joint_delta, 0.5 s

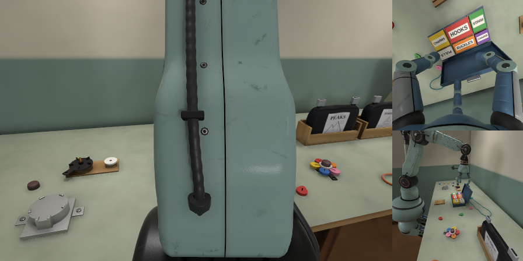R joints 21 13 89 3 75 -53, 418 -160 180, -14 3 -99, 85 52 -10, 77, tips 0 -46 147, 40 23 147, -40 23 146. Torso joints 155. Base. Camera -131 60 386, 84 -31 -44, -32 -95 4

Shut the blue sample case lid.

R471568385485576739499t500500500i500500500m500499501 B500500500
